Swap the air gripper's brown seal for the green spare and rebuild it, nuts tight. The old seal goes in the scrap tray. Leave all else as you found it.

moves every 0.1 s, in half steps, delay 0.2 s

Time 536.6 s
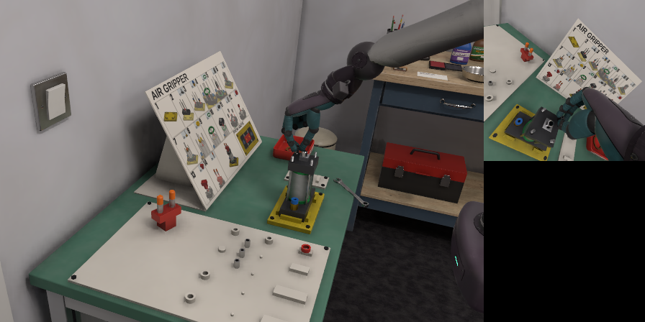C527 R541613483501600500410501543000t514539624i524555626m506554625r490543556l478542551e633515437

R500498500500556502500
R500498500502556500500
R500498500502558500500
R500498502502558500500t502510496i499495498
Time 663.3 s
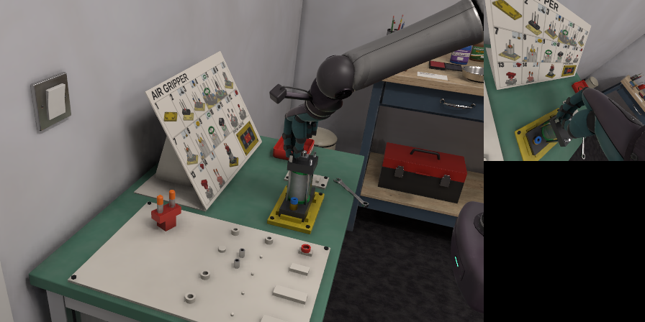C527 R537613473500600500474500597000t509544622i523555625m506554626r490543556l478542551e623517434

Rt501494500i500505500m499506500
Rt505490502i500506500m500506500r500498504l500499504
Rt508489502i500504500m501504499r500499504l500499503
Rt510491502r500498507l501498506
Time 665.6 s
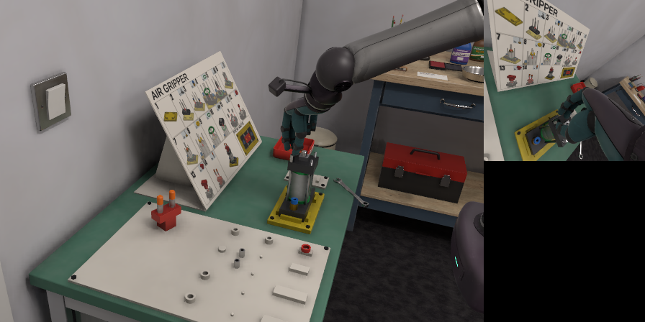C527 R536608473500600500473500596015t515532624i523561625m506562625r490540566l479539560e625517433

hold
hold
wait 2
R502496498500486500500t500499500i500502500m500501500
R501494496500466500500
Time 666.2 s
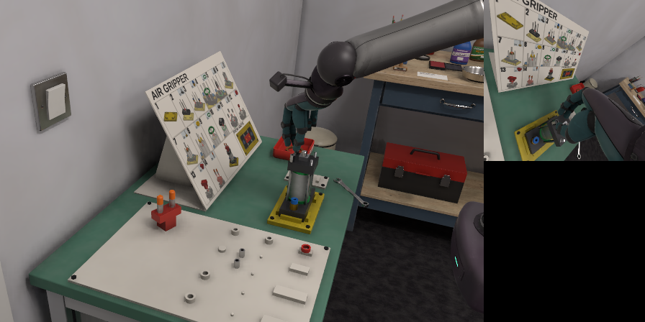C527 R536607473500600500473500596015t515532624i523561625m506562625r490540566l479539560e625516433

R499492490500438500500
R498490486500416500500
R498490484500410500500
R498490486500412502500
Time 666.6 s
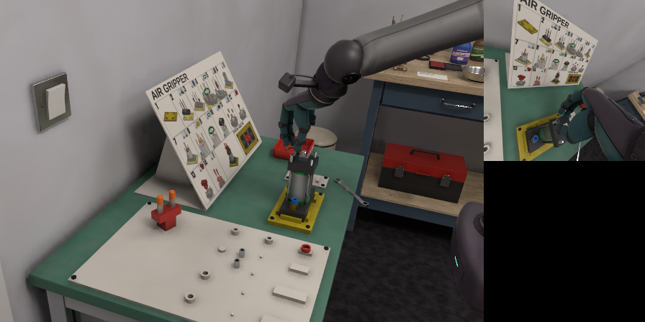C527 R536606471501600500448501585017t515531624i523563625m506563625r490540566l479539560e630516433

R496488485500416502500
R496490487500420502500
R495490489500422502500
R495492489500424502500
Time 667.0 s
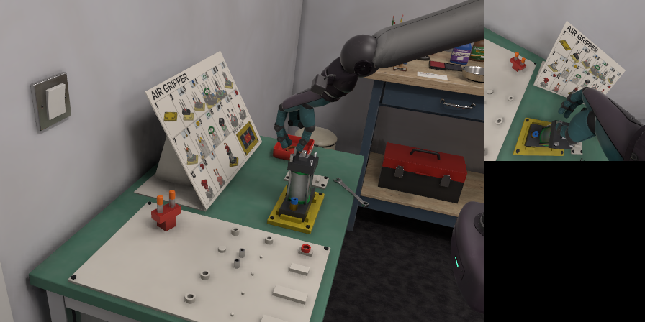C527 R535605468501600500414501552017t515531624i523563625m506563625r490540566l479539560e636515433

R493492489500420502500
R492494487500412502500e483504538
R490494483499402504500e475506553
R488496480499390504500
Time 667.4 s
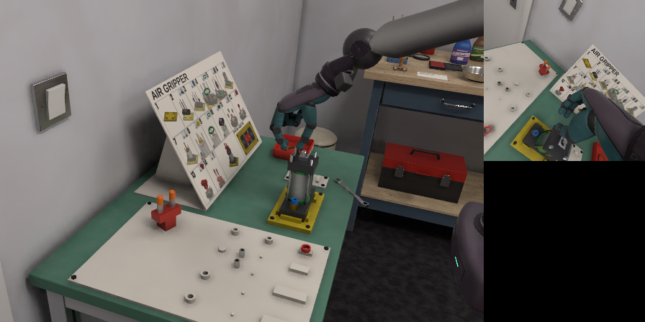C527 R534604466502600500401502512017t515531624i523563625m506563625r490540566l479539560e635515435

R487496478498376504500
R481502471498370502500
R477508463498366502500
R465524443498364502500
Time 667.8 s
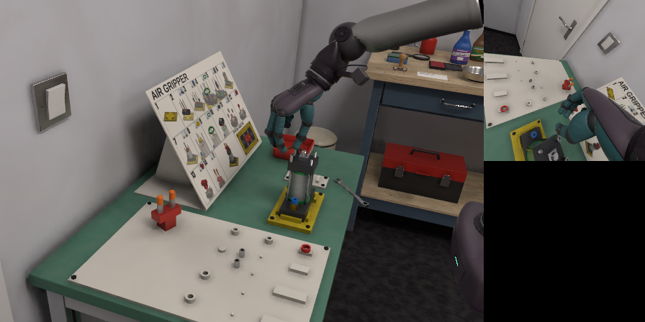C527 R532604463501600501413501451017t515531624i523563625m506563625r490540566l479539560e628518447

R452542419498364500500
R440556402498364500500
R433564391498366500500
R437576395498366500500
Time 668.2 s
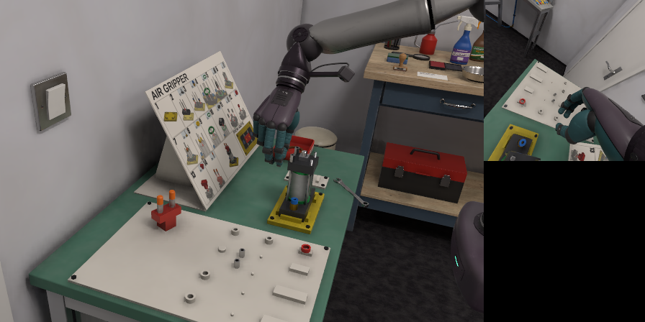C527 R524609452500600501470501405017t515531624i523563625m506563625r490540566l479539560e610527462

R444592406500366498500
R454606421500372498500
R464614439500382498500
R474604454500400500500
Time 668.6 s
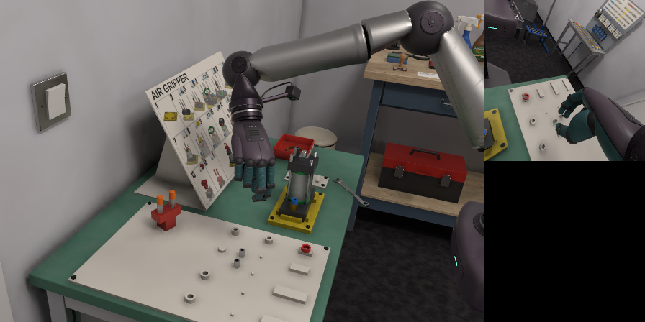C527 R514623437500600501542500409017t515531624i523563625m506563625r490540566l479539560e583546464

R484582468500424500500
R490554481500450500500
R497528490500472500500
hold
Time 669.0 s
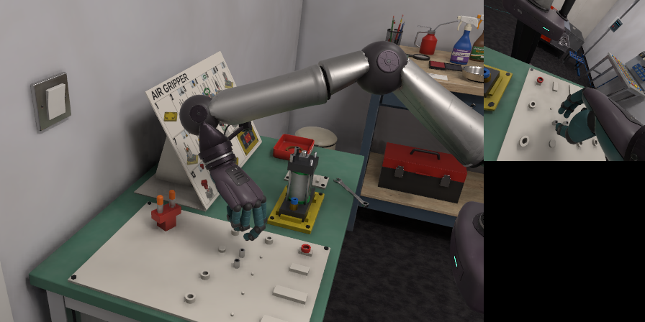C527 R510637430500600500579500439017t515531624i523563625m506563625r490540566l479539560e569561457

hold
hold
hold
hold
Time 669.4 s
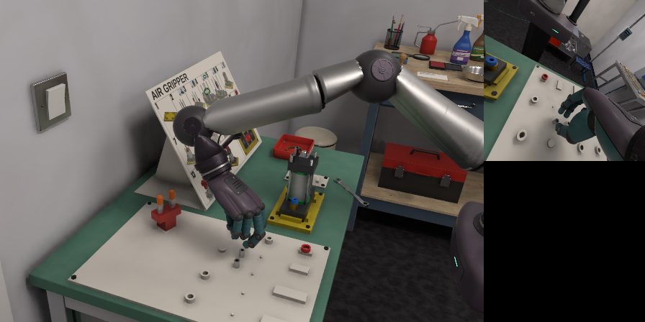C527 R510639430500600500582500443017t515531624i523563625m506563625r490540566l479539560e568563456

R502502500500496500500
R502506498500490500500
R502518496500490500500
R502528496500492502500
R502534498
R502530500
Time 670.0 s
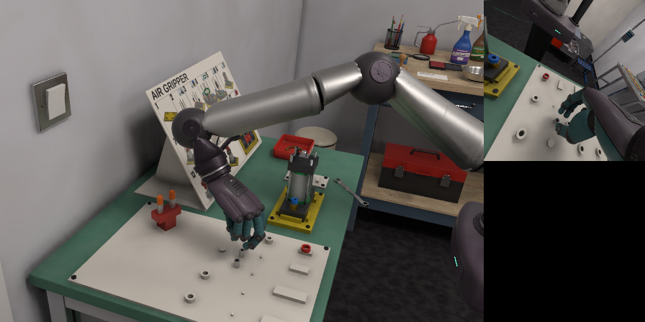C527 R510641429500600500585500447017t515531624i523563625m506563625r490540566l479539560e567564455

R502520500
hold
hold
hold
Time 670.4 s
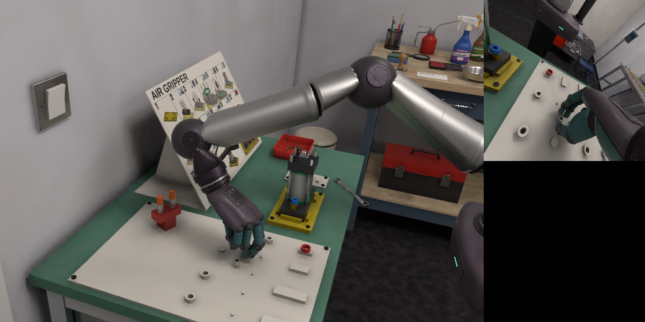C527 R510645429500600500585500448017t515531624i523563625m506563625r490540566l479539560e566566455

hold
Rt500504500i500496500m500496500
hold
Rt500504500i500495500m500496500
Rt500504500i500495500m500495500
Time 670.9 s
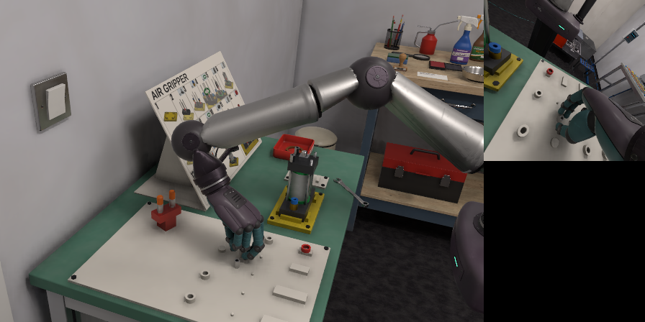C527 R510646429500600500585500448012t515534624i523561625m506560625r490540566l479539560e566566455

Rt500504500i500495500
Ri500495500m500495500
Rt500499500i500498500m500495500
Ri500500499m500495500
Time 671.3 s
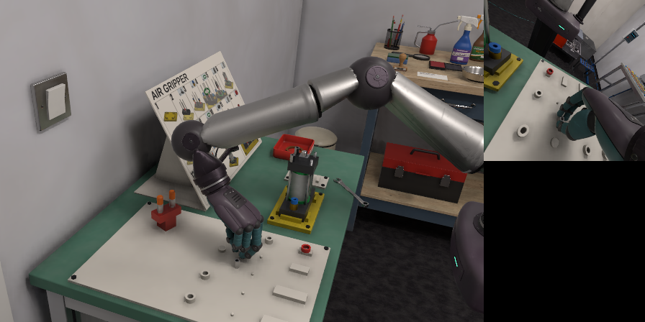C527 R510646429500600500585500448004t515537625i524556626m506556625r490540566l479539560e566566455

Rt500505499i500498499m500499499l500500499
Rt500511497i499496499m500499498r500500498l500500498
Rt500509498r500500497l501500497
Ri499495499m499497498r500500497
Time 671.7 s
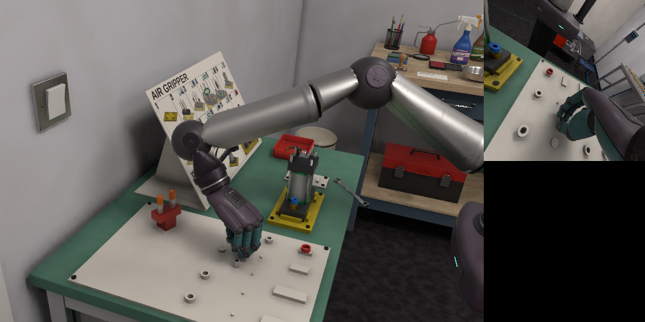C527 R510646429500600500585500448003t515537624i524555625m507554625r490540566l479539559e566566455

Ri499495498m499495498r500500497l501500497
Rt501507498i499494498r500500497
Rt501508497r500500497l500500497
Rr500500497
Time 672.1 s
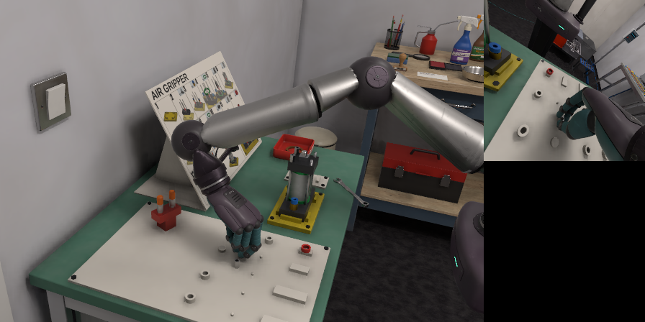C527 R510646429500600500585500448001t515538624i524554625m506553625r490540562l479539556e566566455

Rt501509497r500500497l500500498
Rl500501498
Ri498494498r500501498
R502492502
R500478502l500501499
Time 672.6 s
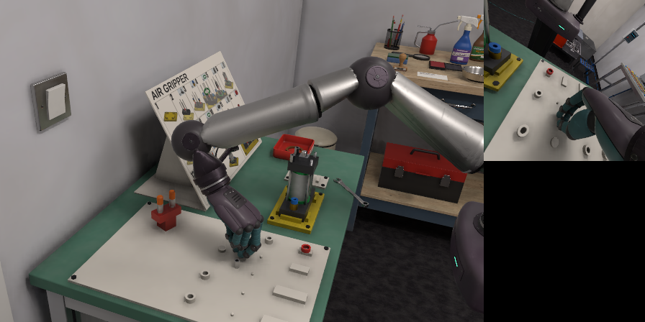C527 R510646429500600500585500448000t515538624i524554626m506553625r491539558l479539553e566566455

R499458506498502498500t501509497r499501499
R505438511498506498500t501510497l500501499
R516430520500516500500i499493497r499501499l500501499
R526434532500530500500
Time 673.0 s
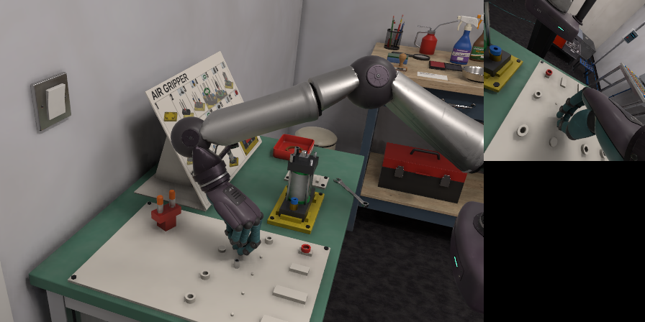C527 R509642429500600500585500447000t515538624i523554626m506553625r490541557l479540552e567564455

R533442543500540500500m500496498r500502499
R536446547500546500500t501511496i498495498
R538448549500548500500
R540450550500548500500
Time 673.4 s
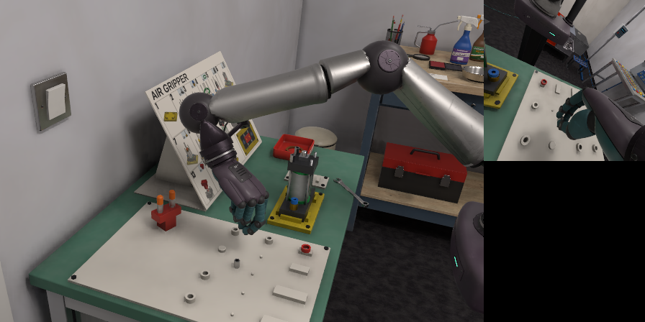C527 R513632434500600500576500435000t515538624i524553625m506553625r490542556l478541551e575555461

R540450550500548500500
R540450550498548500500
R540450550498548500500
R540450551500548500500
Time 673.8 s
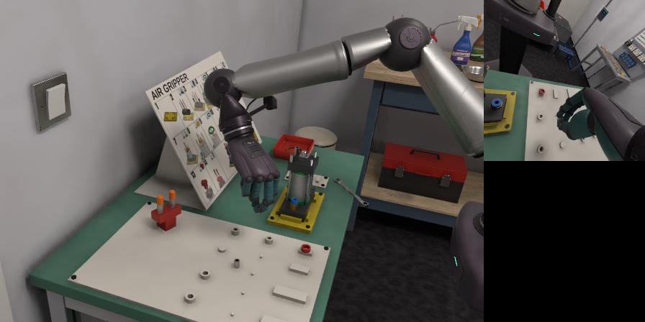C527 R519624442500600500556500417000t515539624i524554625m506553625r490543556l478541551e586546466

R540450551500548500500
R540450550500548498500
R540450550500548498500e569452493
R540450550500548500500
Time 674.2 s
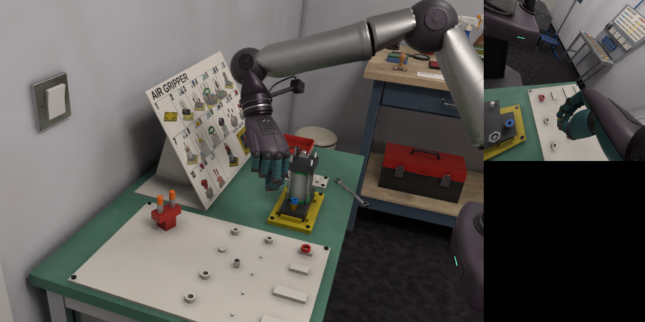C527 R525616450500600500532500405000t515539624i524554625m506553625r490543556l478541551e597537469

R542452550500548500500
R546458550500546500500
R557464556500538500500
R575474562
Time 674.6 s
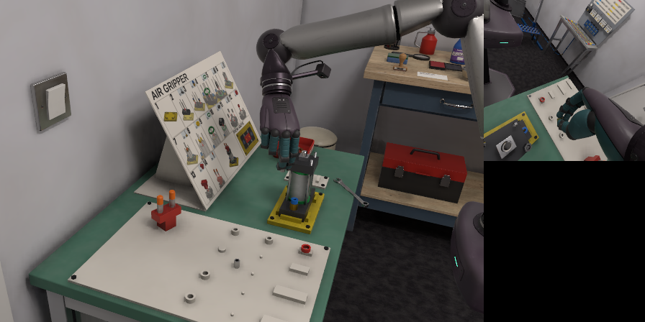C527 R531609458500600500506500400000t515539624i524554625m506553625r490543556l478541551e609530466

R579484559
R569496547
R547504530
R526504515
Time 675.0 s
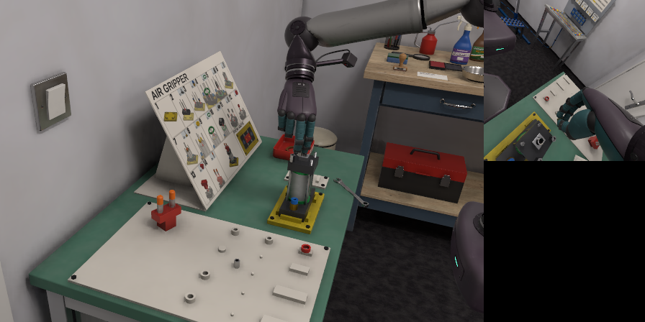C527 R542605467500600500493500400000t515539624i524554625m506553625r490543556l478541551e618525464

hold
hold
hold
hold
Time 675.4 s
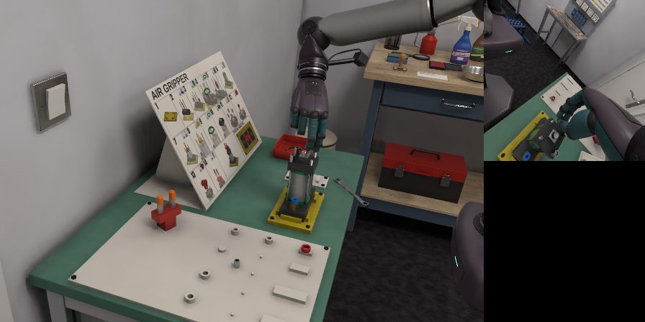C527 R546605470500600500492500400000t515539624i524554625m506553625r490543556l478541551e620525464

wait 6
R502508498
R504518499500502502500
R504524499
R504524499
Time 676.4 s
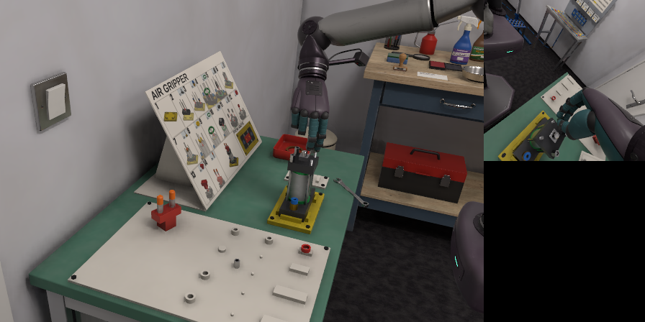C527 R546606469500600500493500400000t515539624i524554625m506553625r490543556l478541551e620525464

R502520498
R502516500
R502510500
hold
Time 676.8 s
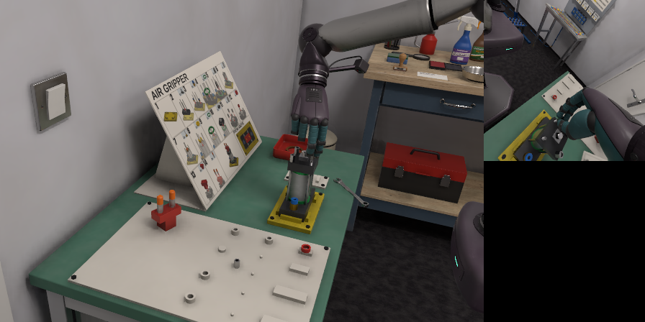C527 R546610469500600500492500400000t515539624i524554625m506553625r490543556l478541551e620525465

hold
hold
hold
hold
hold
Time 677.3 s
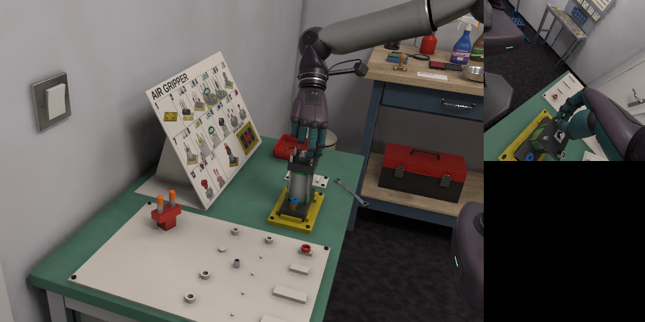C527 R546611469500600500492500400000t515539624i524554625m506553625r490543556l478541551e619525465

hold
R502506500
R502512500
R502512500
R502508498500506500500
R502502498500544500500
R502500498500588500500
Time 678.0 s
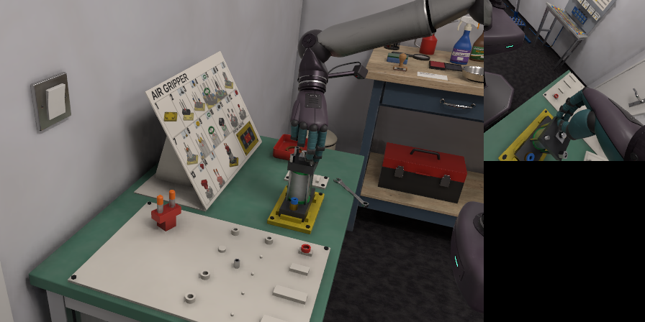C527 R546612469500600500491500400000t515539624i524554625m506553625r490543556l478541551e619526466

R502500498500624500500
R502500498500638500500
R502500500500636500500
R502500500500626500500
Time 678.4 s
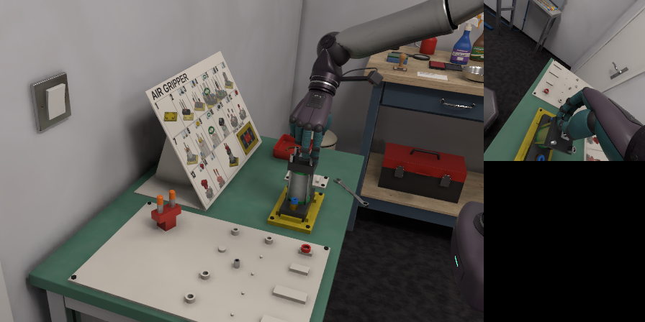C527 R547612469500600500440500420000t515538624i523553625m506553624r490543556l478541551e628520455

R502500500500612500500
R502500500502596502500
R502500500502580502500
R502500500502570502500
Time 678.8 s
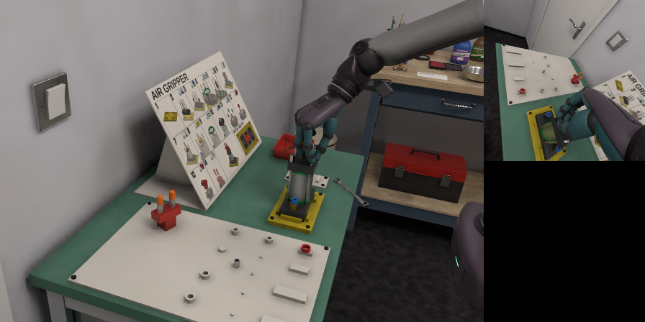C527 R547612469501600500404501472000t515538624i523553625m506553624r490543556l478541551e636516440

R500500500500562500500
R500500500500558500500
R502500500500556500500
R502500500500556500500
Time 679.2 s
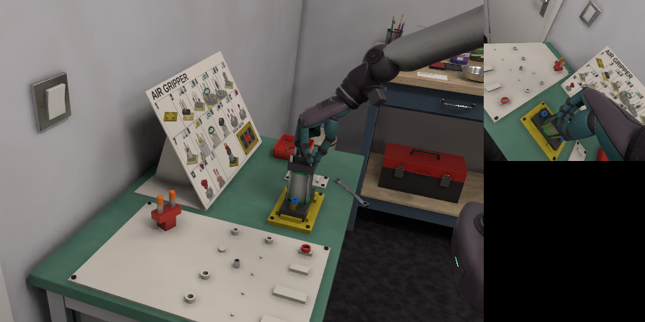C527 R547612469501600500400501509000t515538624i523553625m506553625r490543556l478541551e640515433

R502500500500556500500
R500500500500556502500
R500500500500556502500
R500500500500556502500
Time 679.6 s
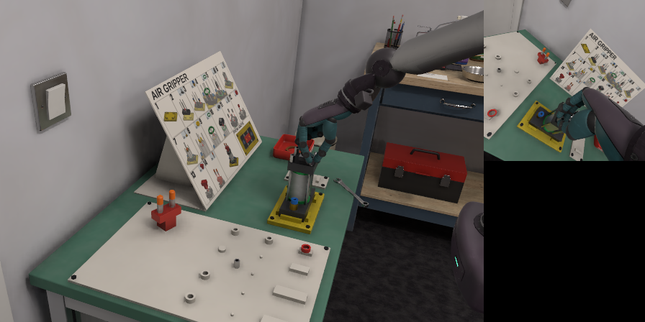C527 R547612469501600500408501538000t515538624i524553625m506553625r490543556l478541551e642515430

R500500500500556500500
R500500500502556500500
R500500502502558500500
R500500502502560500500
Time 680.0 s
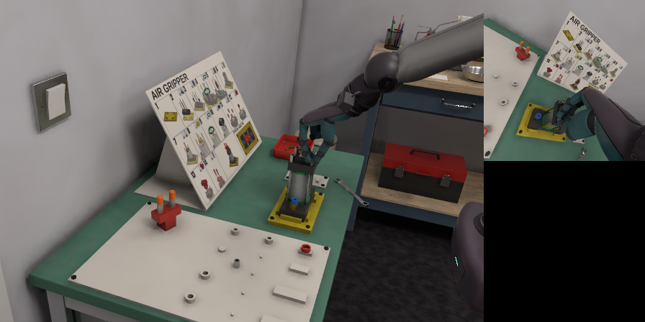C527 R547612469500600500423501564000t514539624i524553625m506554625r490543556l478541551e642515430

R500500502500566500500
R500500502500572500500
R500500502500586500500
R500500502500600500500
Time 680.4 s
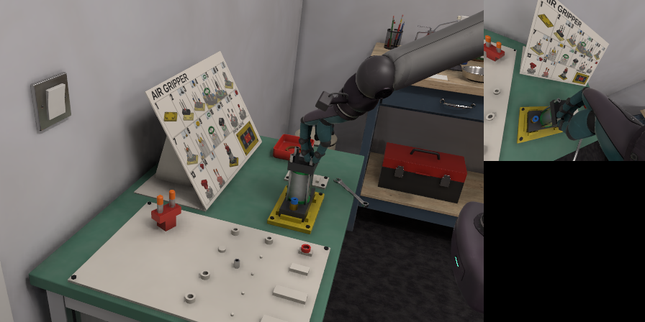C527 R547612469500600500449500586000t514538624i523553625m506554625r490543556l478541551e638515434

R500500502500618500500
R500500502500632500500e387528560
R500500502500642500500
R500500502500646498500
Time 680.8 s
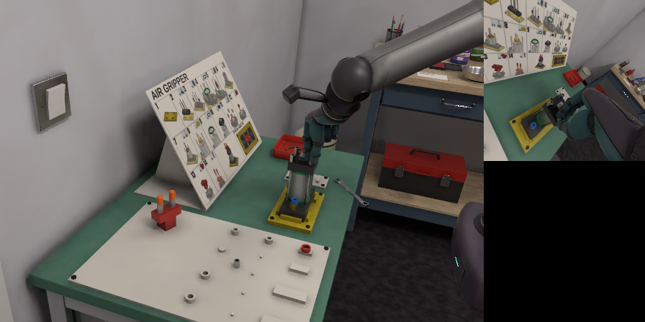C527 R546612469499600499507501600000t514538624i523553625m506553625r490543556l478541551e625517442

R502500500500648498500
R502500500501642496500t502508498i499497499m500496499
R502500500501604496500t501503499i500499499m500499499e434536530
R502500500498560498500t500499500i500501500m500501500
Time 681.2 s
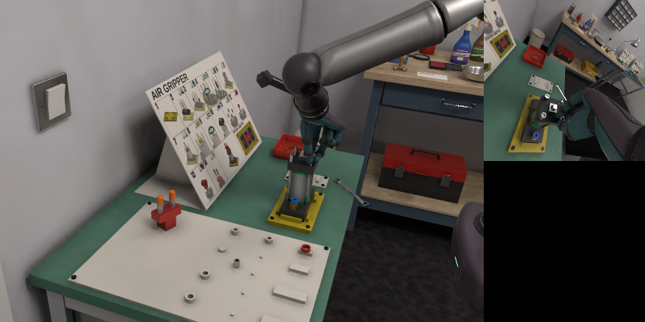C527 R546612469499600500576501565000t514538624i523553625m506554625r490543556l478541551e607524448

Rt500497500i500503500m500503500
R502500500498510500500t500495500i500505500m500505500
hold
Rt500498500
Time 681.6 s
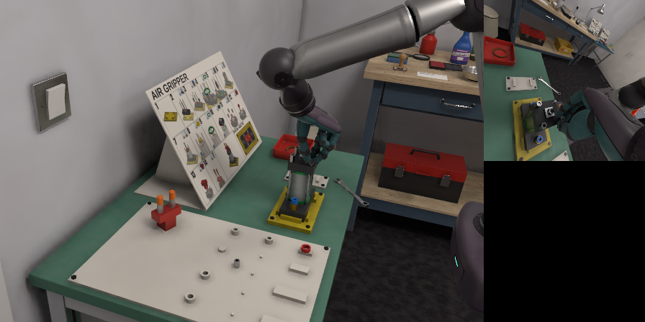C527 R546612469500600500590500544006t514535624i524556625m506557625r490543556l478541551e603526451

Ri500503500m500502500r500499502l500499501
Rt501500500r500500504l500499503
Rm500502500r500499504l501498506
Rt501499500r500498507
